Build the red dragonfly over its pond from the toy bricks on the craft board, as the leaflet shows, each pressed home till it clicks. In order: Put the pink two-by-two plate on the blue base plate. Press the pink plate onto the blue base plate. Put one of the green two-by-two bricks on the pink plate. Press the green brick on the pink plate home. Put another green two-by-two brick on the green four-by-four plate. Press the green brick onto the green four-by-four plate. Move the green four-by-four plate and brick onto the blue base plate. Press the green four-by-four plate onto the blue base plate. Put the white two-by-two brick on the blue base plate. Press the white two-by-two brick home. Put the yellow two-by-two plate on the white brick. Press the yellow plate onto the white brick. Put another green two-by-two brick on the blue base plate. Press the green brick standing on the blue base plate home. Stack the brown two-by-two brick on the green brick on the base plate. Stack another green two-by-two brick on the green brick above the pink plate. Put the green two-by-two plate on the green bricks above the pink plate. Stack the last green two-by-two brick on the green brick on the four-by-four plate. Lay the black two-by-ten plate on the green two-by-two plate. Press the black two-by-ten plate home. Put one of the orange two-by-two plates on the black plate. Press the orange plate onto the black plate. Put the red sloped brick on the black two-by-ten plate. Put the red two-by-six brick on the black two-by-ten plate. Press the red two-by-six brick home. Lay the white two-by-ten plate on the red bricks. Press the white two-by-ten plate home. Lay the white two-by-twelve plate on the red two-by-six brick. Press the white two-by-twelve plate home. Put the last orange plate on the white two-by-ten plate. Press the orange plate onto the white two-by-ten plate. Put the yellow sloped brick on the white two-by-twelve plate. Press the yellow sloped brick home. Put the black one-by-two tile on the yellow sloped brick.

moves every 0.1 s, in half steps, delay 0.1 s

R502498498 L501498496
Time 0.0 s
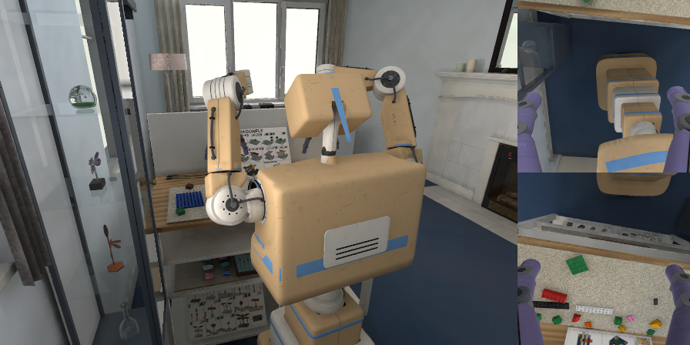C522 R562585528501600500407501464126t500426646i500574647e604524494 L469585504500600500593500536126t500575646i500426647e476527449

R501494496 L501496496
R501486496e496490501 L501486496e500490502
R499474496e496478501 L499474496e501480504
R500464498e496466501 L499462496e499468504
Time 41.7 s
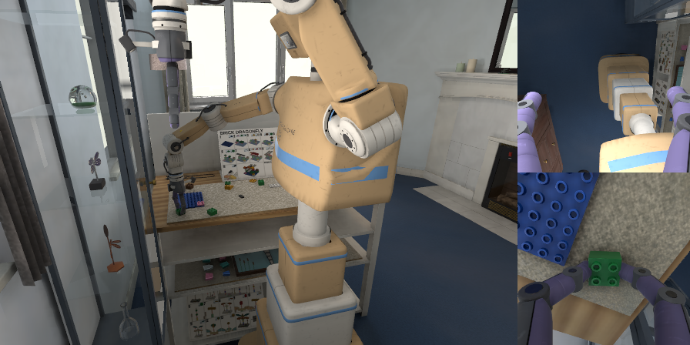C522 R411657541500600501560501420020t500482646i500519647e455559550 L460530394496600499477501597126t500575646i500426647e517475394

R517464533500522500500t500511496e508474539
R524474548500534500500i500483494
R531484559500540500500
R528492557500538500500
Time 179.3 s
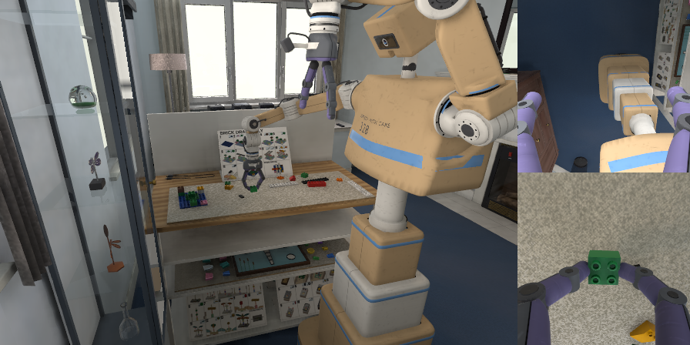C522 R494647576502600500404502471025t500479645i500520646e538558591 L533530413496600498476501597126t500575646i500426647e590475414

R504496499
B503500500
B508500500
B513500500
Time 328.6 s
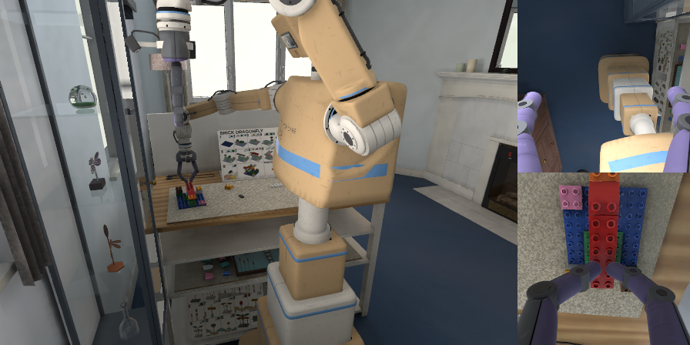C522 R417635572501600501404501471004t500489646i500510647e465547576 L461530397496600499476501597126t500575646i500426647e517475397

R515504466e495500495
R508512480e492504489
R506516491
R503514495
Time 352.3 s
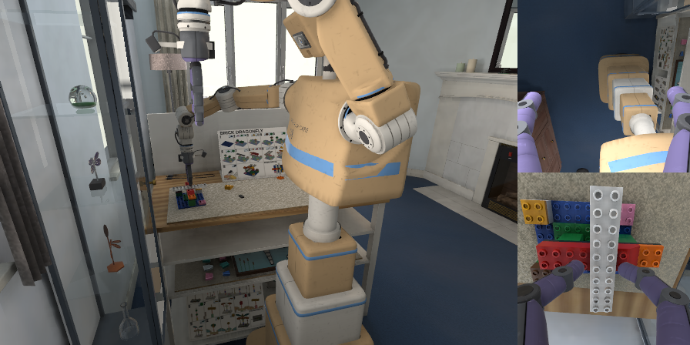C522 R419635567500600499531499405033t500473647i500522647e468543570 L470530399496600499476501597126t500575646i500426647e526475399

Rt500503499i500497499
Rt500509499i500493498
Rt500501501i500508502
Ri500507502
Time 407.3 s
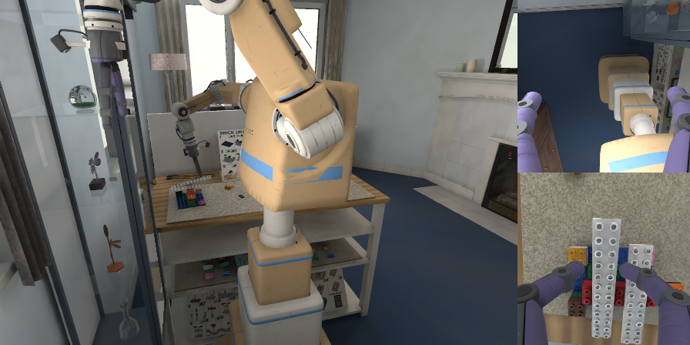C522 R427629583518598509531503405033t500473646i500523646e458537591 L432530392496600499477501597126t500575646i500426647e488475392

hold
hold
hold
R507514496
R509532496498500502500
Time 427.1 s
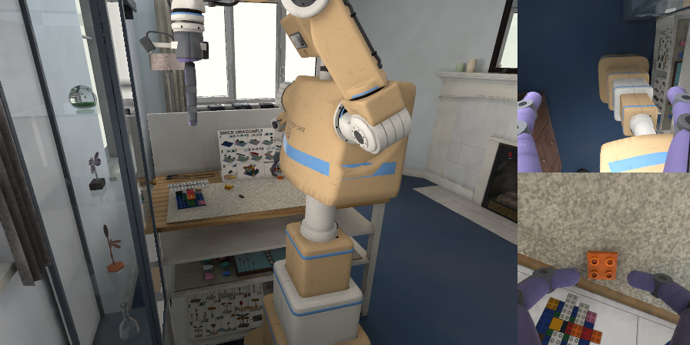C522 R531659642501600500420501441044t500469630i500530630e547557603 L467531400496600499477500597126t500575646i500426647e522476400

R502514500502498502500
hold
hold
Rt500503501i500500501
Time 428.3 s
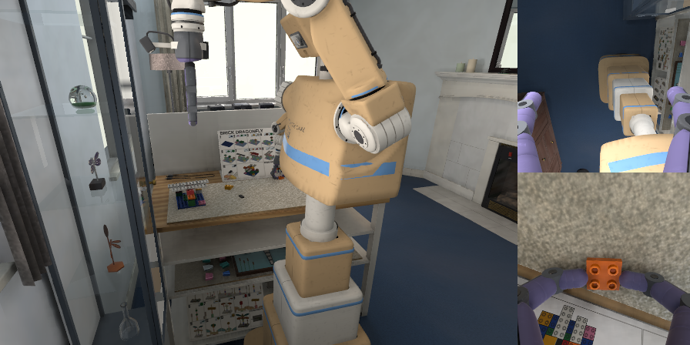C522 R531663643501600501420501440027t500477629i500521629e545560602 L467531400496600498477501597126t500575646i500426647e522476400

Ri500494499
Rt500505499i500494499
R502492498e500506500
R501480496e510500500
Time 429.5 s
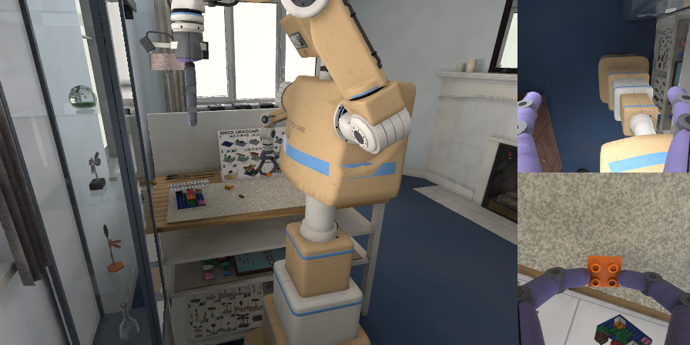C522 R511651628502600502416502445025t500479630i500521630e549557602 L467531400496600498477501597126t500575646i500426647e522476400

R409474435498508500500e440482517
R408472433498508500500e424468520
R408474433498508500500e414458518
R407474436498510500500e400450513
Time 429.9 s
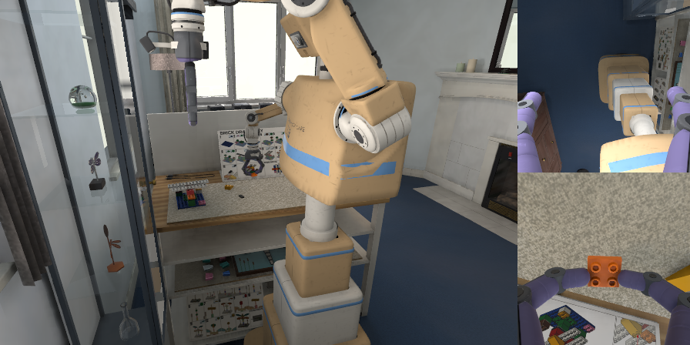C522 R491646615501600501413502450025t500479630i500521630e537554605 L467531400496600499477501597126t500575646i500426647e522475399

R411474435498510500500e397446505
R408474433498508500500e392448494
R406474432498508500500e390460482
R407474434498508500500e396472471
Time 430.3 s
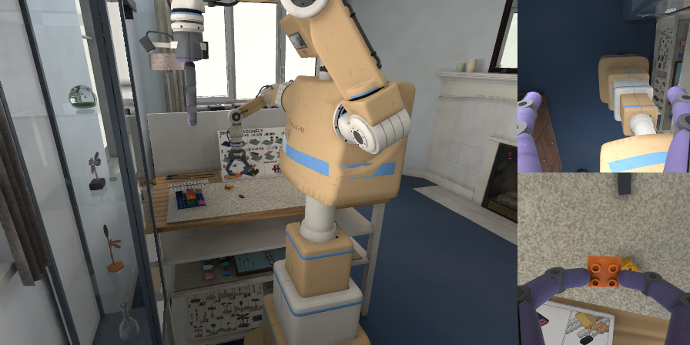C522 R471642601502600501410502456025t500479630i500521630e516544606 L467530400496600498477501597126t500575646i500426647e523476400

R407474434498508502500e403484467 Le497504505
R408476433500508502500e407492458
R410476433500508500500
R406474432498508500500
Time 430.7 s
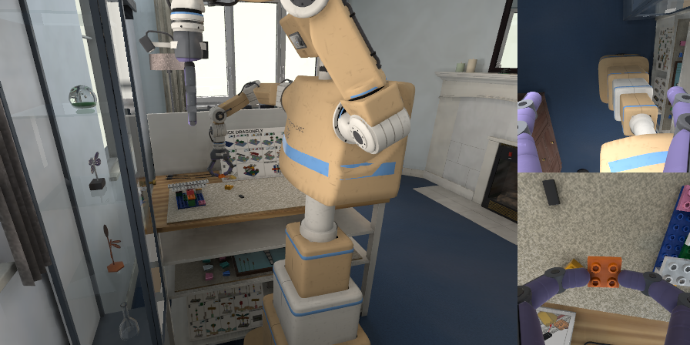C522 R451637588502600501408502461025t500479630i500521631e496540600 L467530400496600499477501597126t500575646i500426647e523476400

R407472434498510502500
R411474435500510502500
R411478437500508502500
R421492445500506500500
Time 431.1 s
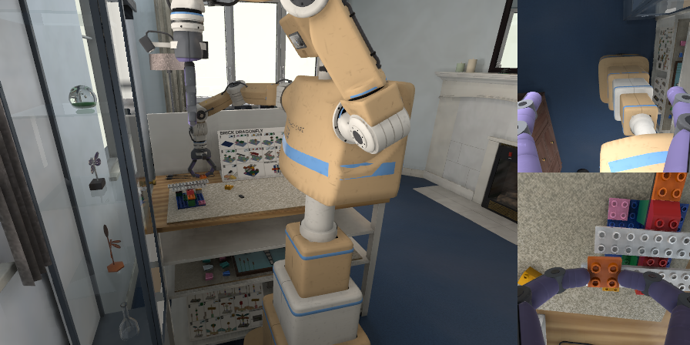C522 R431633574501600500405501468025t500479630i500521631e478539587 L467530400496600498477501597126t500575646i500426647e523476400

R436506456500504502500
R459522472
R485530487
R499520496
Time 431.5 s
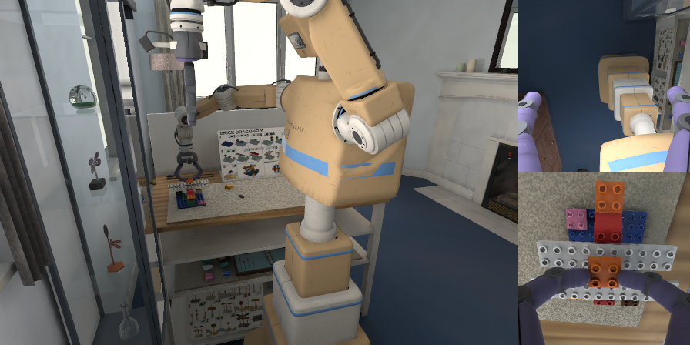C522 R419636566502600500405501470025t500479630i500521631e467542572 L467530399496600499477501597126t500575646i500426647e523475400

hold
hold
hold
R503498495502500502500
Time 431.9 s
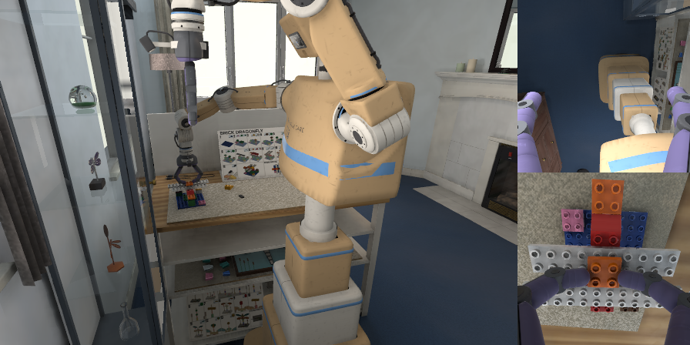C522 R419638566501600500405501470025t500479630i500521631e466544571 L467530400496600498477501597126t500575646i500426647e523475400

R504502491505500503500
R505504493
R505506497
R504506497
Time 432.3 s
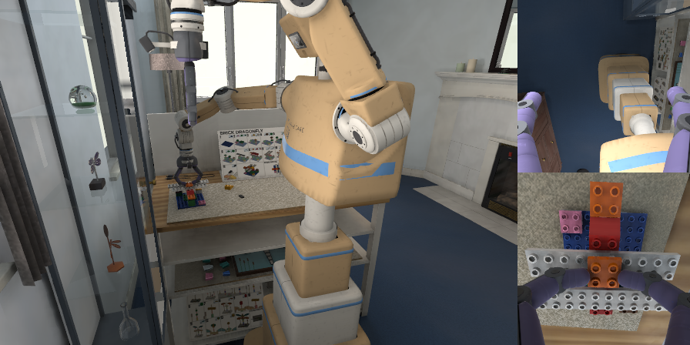C522 R419639565500600502405500470025t500479630i500521631e466544571 L467530400496600499477500597126t500575646i500426647e523475400

R504506497
hold
hold
hold
R504500499t500506498i500490496
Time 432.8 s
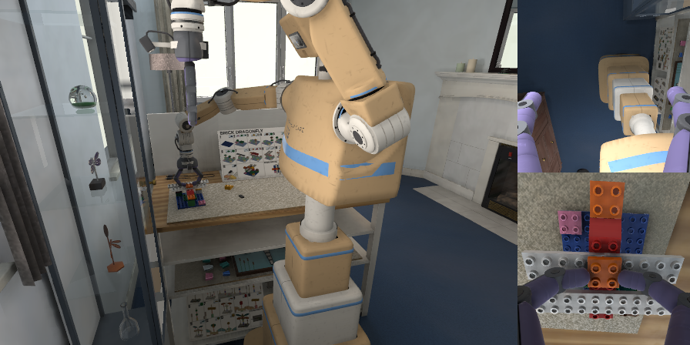C522 R419640565500600502405500470025t500479630i500521630e466545571 L467530400496600499477501597126t500575646i500426647e523475400

R506504499
R506508499
R506510499
R506512499
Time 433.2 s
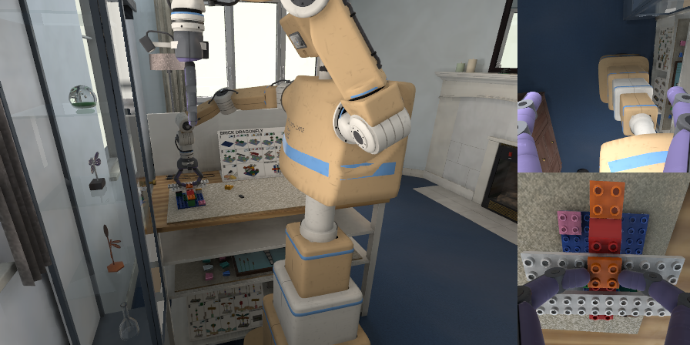C522 R419641565499600502405500470025t500479630i500521630e466545571 L467530400496600499477500597126t500575646i500426647e523475400

R506512499
hold
hold
R504514499
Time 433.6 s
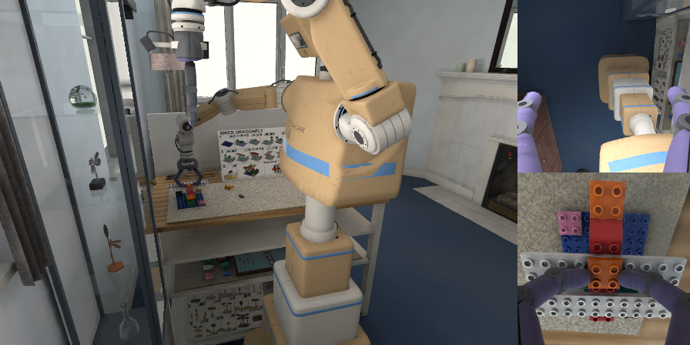C522 R419641565500600502405500470026t500479629i500521630e466546570 L467530399496600499477500597126t500575646i500426647e523476400

R504516499
hold
hold
hold
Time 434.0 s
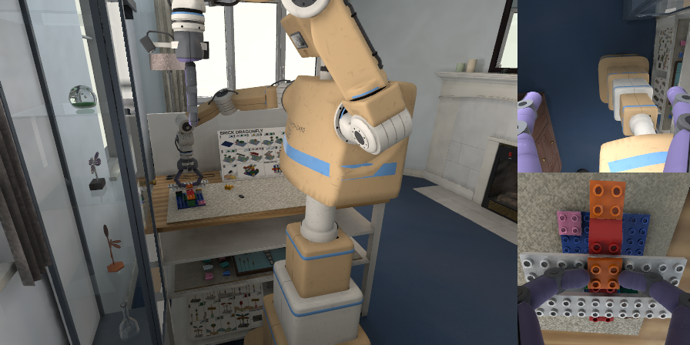C522 R419641565500600502405500470026t500479628i500521629e465546570 L467531399496600499477500597126t500575646i500426647e522476400

R504506499t500510497i500484494
R506498499t500509497i500485494
R506496499t500503499i500495498
Rt500499500i500501500
Rt500496499i500503499
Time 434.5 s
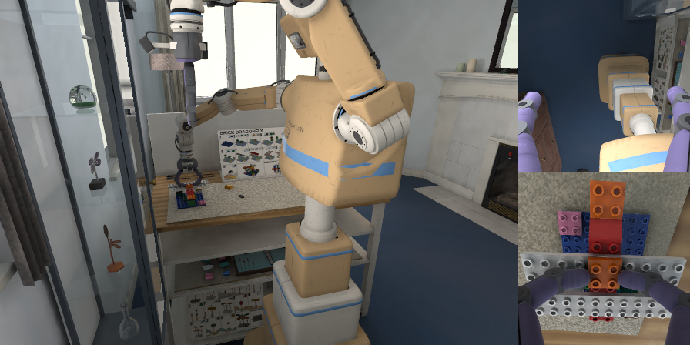C522 R419641565500600502405500470026t500479629i500521630e466546570 L466531400496600498477501597126t500575646i500426647e522476400

Rt500494500i500506500
Rt500493501i500508501
Rt500495501i500505501
Rt500495502i500505501
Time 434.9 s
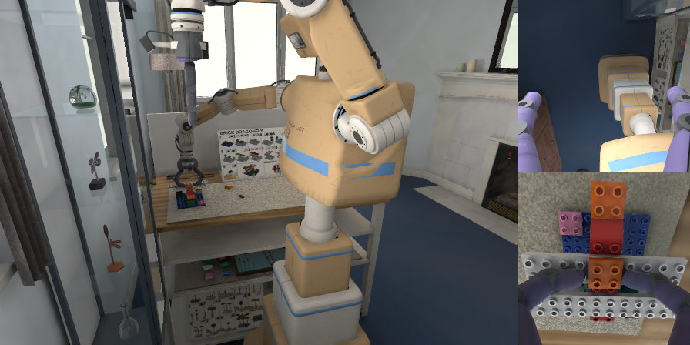C522 R420641565500600502405500470037t500473629i500526630e466546571 L467530400496600499477501597126t500575646i500426647e523475400

hold
Rt500497502
R504496499i500503501
R504486499
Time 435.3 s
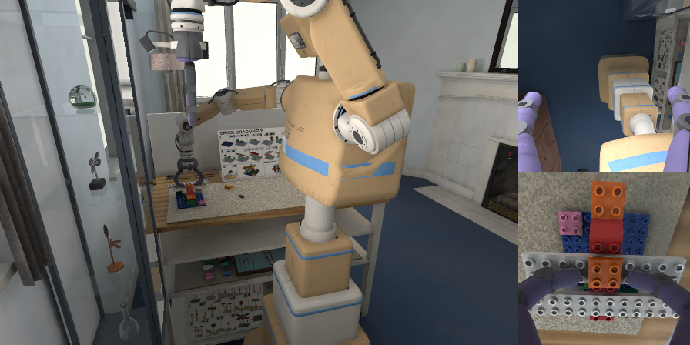C522 R419641565500600502405500470042t500470630i500529630e466545571 L467530400496600499477500597126t500575646i500426647e523475400

R502474500i500501501e500482498
R502460498t500501500i500499500
R504454497i500498500
R504466497
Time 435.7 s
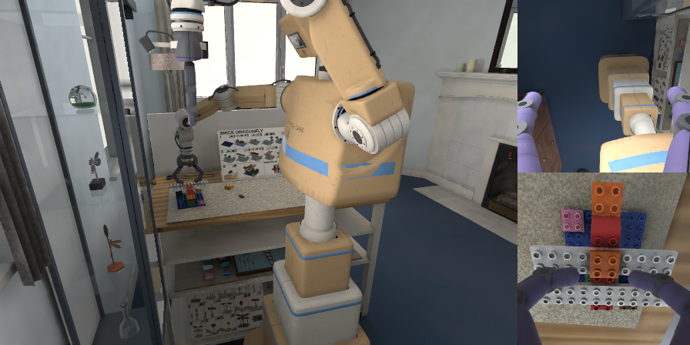C522 R419636565500600502405500470045t500469631i500531631e466542572 L467530400496600499477501597126t500575646i500426647e523475400

Rt500501499
hold
hold
hold
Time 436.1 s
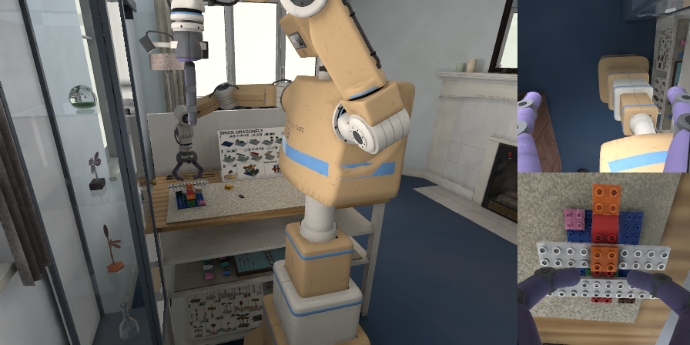C522 R419633565500600502405500470042t500471630i500529631e467540573 L467530400496600499477501597126t500575646i500426647e523475400

Rt500495506i500505505
Rt500486513i500519514
Rt500470516i500534516
Rt500464510i500537509
hold
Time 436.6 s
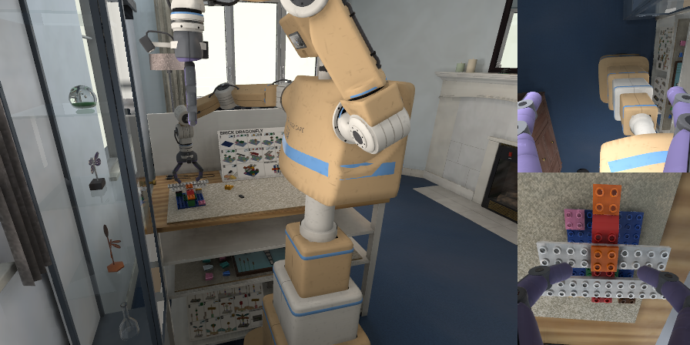C522 R419633565500600502405500470077t500455643i500549645e467540573 L467530400496600499477501597126t500575646i500426647e523475400

Rt500485499i500512499
hold
Rt500497499
Rt500504500i500493500
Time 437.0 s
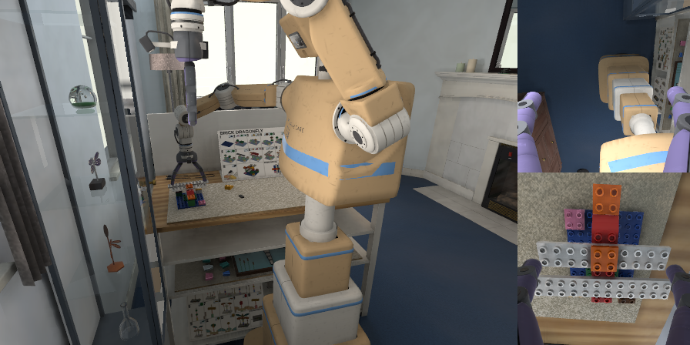C522 R419633565500600502405500470126t500426646i500574646e467540573 L467530400496600499477501597126t500575646i500426647e523475400

Rt500513500i500487500
Ri500488500
Rt500510500i500489500
Rt500506500i500488500
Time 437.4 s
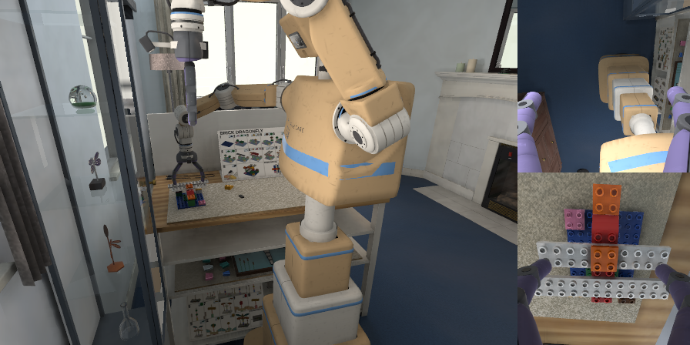C522 R419633565500600502405500470106t500438646i500561647e467540573 L467530400496600499477501597126t500575646i500426647e523475400

Rt500505500i500488500
Rt500505500i500489500
Rt500506500i500488500
Rt500507500i500488500
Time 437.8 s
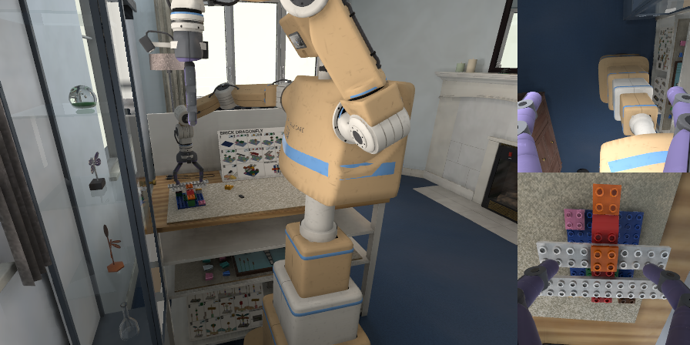C522 R419633565500600502405500470086t500446647i500548647e467540573 L467530400496600499477501597126t500575646i500426647e523475400

Rt500508500i500488500
Rt500508500i500488500
Rt500508500i500488500
Rt500508500i500488500
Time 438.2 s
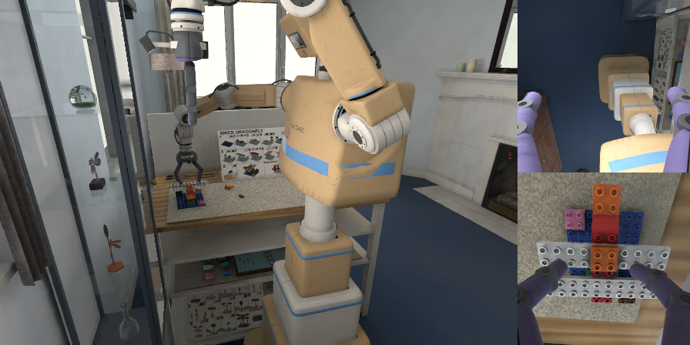C522 R419633565500600502405500470061t500455647i500533647e467540573 L467530400496600499477501597126t500575646i500426647e523475400

Rt500510500i500495500
Rt500512500i500494500
Rt500512500
Rt500506500i500498500
